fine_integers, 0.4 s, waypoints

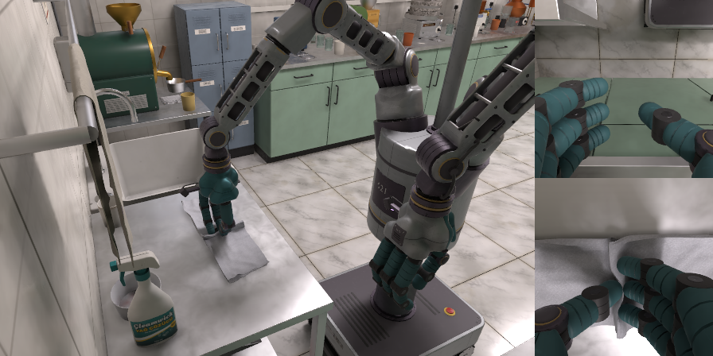R 746 -131 891, 0 -3 -100, 3 -100 3, 0, tips 0 -17 232, 37 4 233, 0 11 236, -37 4 233. L 449 404 991, 0 0 -100, -100 0 0, 39, tips 0 35 232, 37 -33 235, 0 -33 235, -37 -32 234. Camera 1034 856 1695, -36 -78 -52, -91 42 0
74583,-13107,89070,31064,501,-57,0,0,-1661,23196,3685,358,23283,0,1116,23583,-3685,365,23290,44850,40388,99059,-22215,22199,12,3949,0,3505,23188,3685,-3294,23450,0,-3274,23470,-3685,-3249,23427

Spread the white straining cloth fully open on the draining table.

74504,-13686,88806,31025,481,-95,0,0,-661,22824,3685,382,23275,0,177,23266,-3685,390,23282,44855,40379,99061,-22216,22200,13,4027,0,3484,23133,3685,-3316,23489,0,-3271,23477,-3685,-3303,23476
